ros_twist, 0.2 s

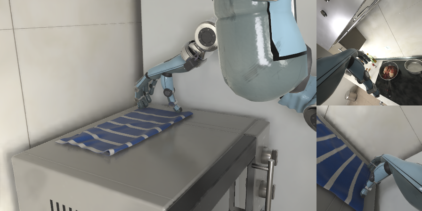R 304 -759 1294, -12 -8 -99, 68 -73 -3, 95, tips 16 34 127, 25 148 127, 7 144 127, -11 145 123, -27 147 106. L 514 -19 1519, 0 0 -100, -100 0 0, 108, tips 16 -23 126, 25 -155 127, 7 -155 127, -11 -156 122, -28 -156 103. Camera 485 45 1523, -21 -94 -27, -98 22 -2

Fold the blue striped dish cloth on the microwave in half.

right_twist: {linear: {x: -0.008, y: 0.008, z: 0.000}, angular: {x: -0.01, y: -0.01, z: 0.00}}
right_gripper: {position: 0.101}
right_thumb: {thumb_x: 0.000, thumb_y: -0.005, thumb_z: 0.003}
right_index: {index_x: -0.003, index_y: 0.014, index_z: 0.000}
right_middle: {middle_x: -0.005, middle_y: 0.013, middle_z: 0.000}
right_ring: {ring_x: 0.000, ring_y: 0.009, ring_z: 0.000}
right_little: {little_x: -0.002, little_y: 0.013, little_z: -0.002}
left_twist: {linear: {x: 0.000, y: 0.000, z: 0.000}, angular: {x: 0.00, y: 0.00, z: 0.00}}
left_gripper: {position: 0.108}
left_thumb: {thumb_x: 0.000, thumb_y: 0.000, thumb_z: 0.000}
left_index: {index_x: 0.000, index_y: 0.000, index_z: 0.000}
left_middle: {middle_x: 0.000, middle_y: 0.000, middle_z: 0.000}
left_ring: {ring_x: 0.000, ring_y: 0.000, ring_z: 0.000}
left_little: {little_x: 0.000, little_y: 0.000, little_z: 0.000}
